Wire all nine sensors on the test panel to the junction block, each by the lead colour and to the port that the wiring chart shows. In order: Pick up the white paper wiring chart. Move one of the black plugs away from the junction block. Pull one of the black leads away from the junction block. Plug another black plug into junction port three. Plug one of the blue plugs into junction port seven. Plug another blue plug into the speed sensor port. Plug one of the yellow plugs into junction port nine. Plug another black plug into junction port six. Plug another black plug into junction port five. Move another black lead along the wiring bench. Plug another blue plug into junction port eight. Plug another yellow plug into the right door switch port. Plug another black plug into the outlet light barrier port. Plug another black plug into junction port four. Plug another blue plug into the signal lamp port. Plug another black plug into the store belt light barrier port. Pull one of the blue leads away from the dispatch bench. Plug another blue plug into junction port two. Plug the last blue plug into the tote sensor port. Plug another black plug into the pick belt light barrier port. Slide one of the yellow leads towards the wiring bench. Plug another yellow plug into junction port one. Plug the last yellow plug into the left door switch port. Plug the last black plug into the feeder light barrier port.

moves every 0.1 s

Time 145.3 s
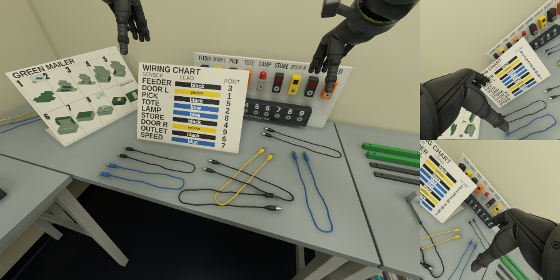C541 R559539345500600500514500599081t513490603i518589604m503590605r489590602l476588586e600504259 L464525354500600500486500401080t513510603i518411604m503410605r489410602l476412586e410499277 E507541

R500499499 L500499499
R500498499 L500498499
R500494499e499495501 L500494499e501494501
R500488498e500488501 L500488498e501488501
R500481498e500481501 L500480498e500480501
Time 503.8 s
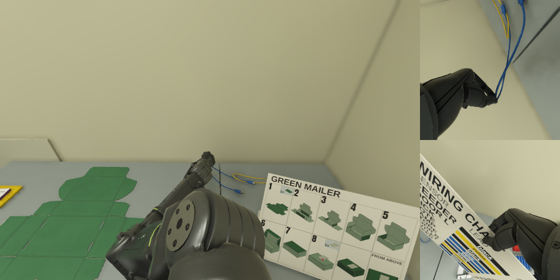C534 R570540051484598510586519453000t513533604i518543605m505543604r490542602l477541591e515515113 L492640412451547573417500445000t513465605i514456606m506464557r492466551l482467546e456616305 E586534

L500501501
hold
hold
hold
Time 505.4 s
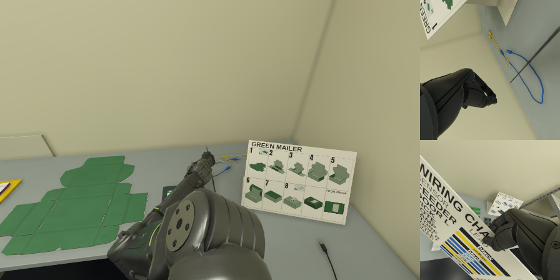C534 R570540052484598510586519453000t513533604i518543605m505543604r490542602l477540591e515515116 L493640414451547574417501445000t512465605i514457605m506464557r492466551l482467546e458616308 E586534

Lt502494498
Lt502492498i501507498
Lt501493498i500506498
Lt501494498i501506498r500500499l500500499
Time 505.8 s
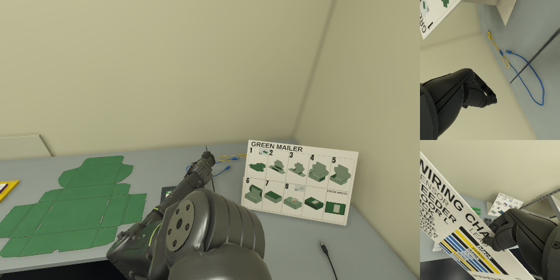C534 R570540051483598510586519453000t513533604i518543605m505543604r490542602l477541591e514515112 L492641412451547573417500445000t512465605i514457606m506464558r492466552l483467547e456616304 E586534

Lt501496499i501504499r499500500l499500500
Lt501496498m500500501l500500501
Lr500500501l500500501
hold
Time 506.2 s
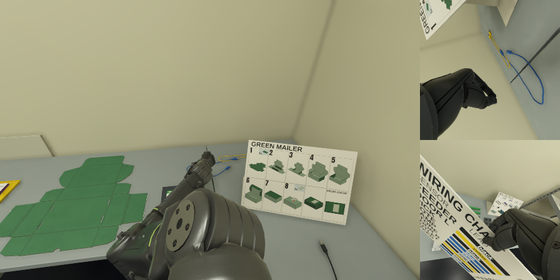C534 R570540051484598510586519453000t513533604i518543605m505543604r490542602l477541591e515515113 L492640413451547573417500445000t512465605i514457606m505464559r491466552l482467547e457616305 E586534

Lt501495498i501505498
Lt501494498m500500499r500500499
Ll500500499
Lt501495498
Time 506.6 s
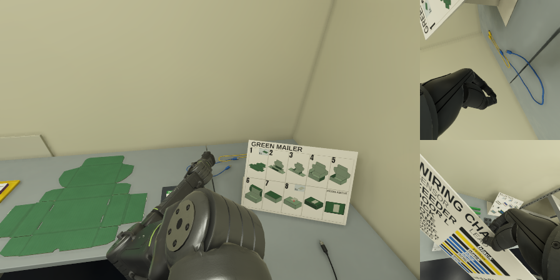C534 R570540051484598510586519453000t513533604i518543605m505543604r490542602l477541591e515515113 L492641413451547573417500445000t512465604i515457605m506464558r492466552l482467547e457616305 E586534

B500507504
Lm500500499 B499521512
Li500504499 B498536521
B497547528
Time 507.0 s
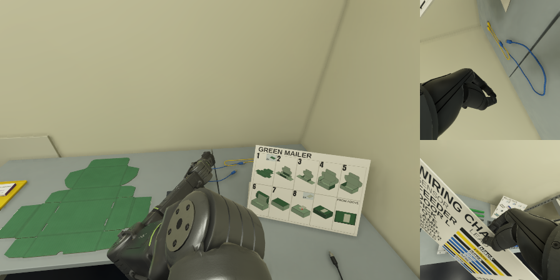C534 R570541053483598510586520453000t513533604i518543605m505543604r490542602l478540591e513515114 L492640415451547574417501445000t512465604i515457606m506464557r492466551l482467546e458616306 E586534

B497555532
B497557534
B497553532
B497544526
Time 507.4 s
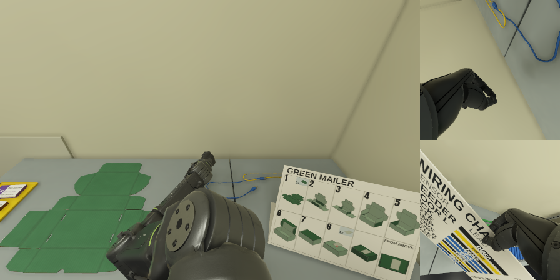C535 R570539051483598509586519453000t513533604i518543605m505543604r490542602l477541592e514515108 L492641412451548573417500445000t511465604i515457606m506464557r492466551l482467546e457616300 E586534

Lt501496498 B498532519
Li501503498 B499517510
hold
hold
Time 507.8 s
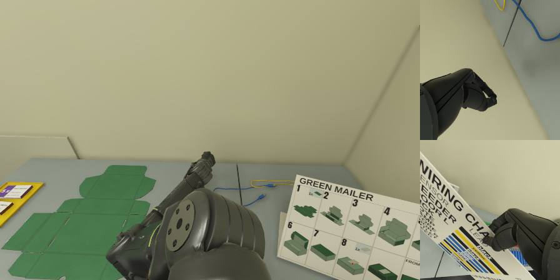C534 R570540051484598510586519453000t513533604i518543605m505543604r490542602l477541591e515515111 L492641412451547573417500445000t511467604i515459605m506464557r492466551l482467546e457616303 E586534

Li500501499
Lt501495499
Lm500500501
Li501500500
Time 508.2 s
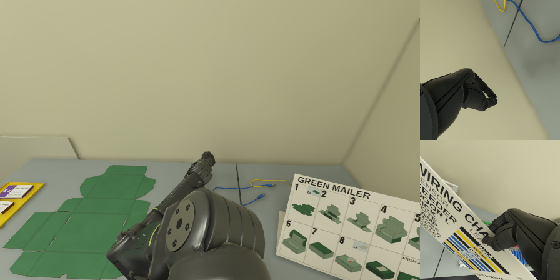C534 R570540052484598510586519453000t513533604i518543605m505543604r490542602l478541591e515515113 L492641413451547573417500445000t511467604i515459605m506464558r492466551l482467546e457616305 E586534

Lt501496498i500499500
Li500498500m500500501r500500501l501500501
Li500499500m500500501
Lt501495498i500500499
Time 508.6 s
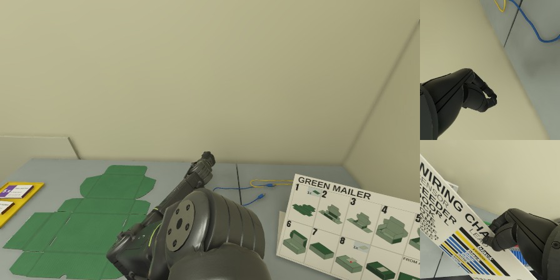C534 R570540051483598510586519453000t513533604i518543605m505543604r490542602l477541591e515515113 L492640413451547573417500445000t511467604i516459605m505464559r492466552l482467547e457616305 E586534

Lm500500499
Lr500500499l500500499
L501502501500502500500t501496499i501499500
L506503498502506501500t501502500i500494501m500500501r500500501l500500501
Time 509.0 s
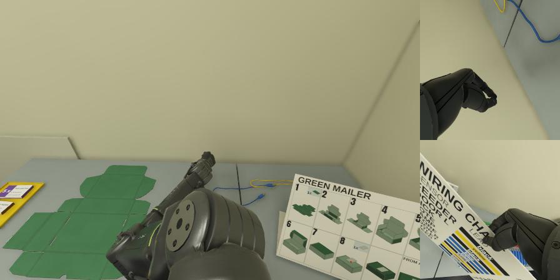C534 R570540051484598510586519453000t513533604i518543605m505543604r490542602l477541591e515515113 L493641412452547574416500446000t511467604i516459605m506464558r492466552l482467547e456616305 E586534

L512506495503513501500t501511500i499485502m500500503
L519509491505520502500t500515500i498478502m500500504r500500504
L525513489507526502500t500512500i498481501r500501502l500500501
L529515487507530502500t500506500i498489499m500500502r500500502l500500501
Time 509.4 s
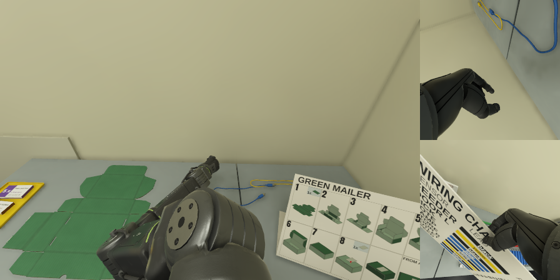C534 R570540051484598510586519453000t513533604i518543605m505543604r490542602l477541591e515515113 L500643410470541586406501466016t512481604i514441608m506464562r492466555l482467548e453613304 E586534

L532516486507532501500i499497498r500500501l500500501
L534517485506533501500t500499500i499501498l500500501
L537517485504533500500t500499501
L541518484502533499500
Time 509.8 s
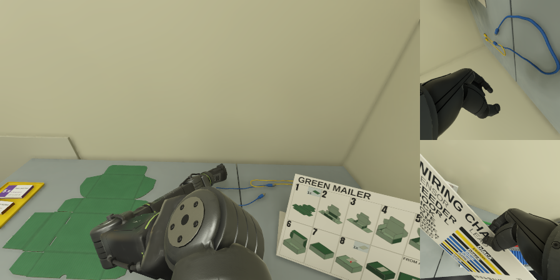C534 R570540051484598510586519453000t513533604i518543605m505543604r490542602l477541591e515515113 L513649405503534594400501503016t512481604i513441606m506464562r492466556l482467550e448607308 E586534

L545519484499533499500i500501500
L549521483496533500500t501499500
L552521483492532502500
L556522482488530504500t501499500i500501500
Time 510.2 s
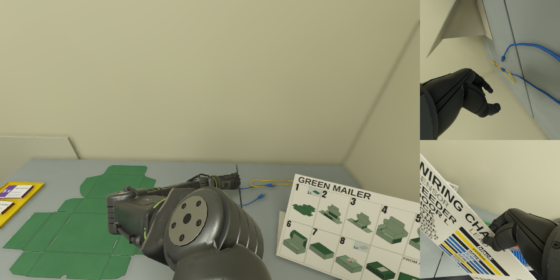C534 R570540051484598510586519453000t513533604i518543605m505543604r490542602l477541591e515515113 L528655399533537587406502535015t512480604i513441606m506464562r492466556l482467550e451600321 E586534

L559521481485527507500t500499500
L560521481482523510500
L557519483481518512500
L547515486482513512500
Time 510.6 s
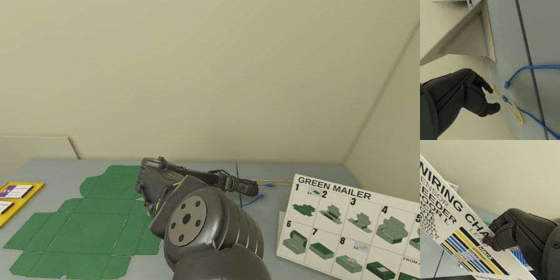C534 R570540051483598510586519453000t513533604i518543605m505543604r490542602l477541591e515515113 L551663390551558564421503561014t513479604i513442606m506464562r492466556l482467550e465591340 E586534

L534510490486508510500
L519505495
hold
hold
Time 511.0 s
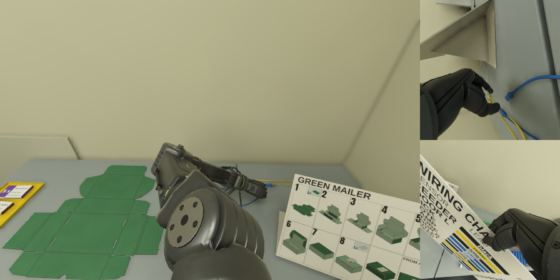C534 R570540051483598510586519453000t513533604i518543605m505543604r490542602l477541591e514515113 L558666388550567555424503565014t513479604i513442606m506464562r492466556l482467550e475586348 E586534

Rt504530484i497479488m499495498l500498499
hold
L499500500
hold
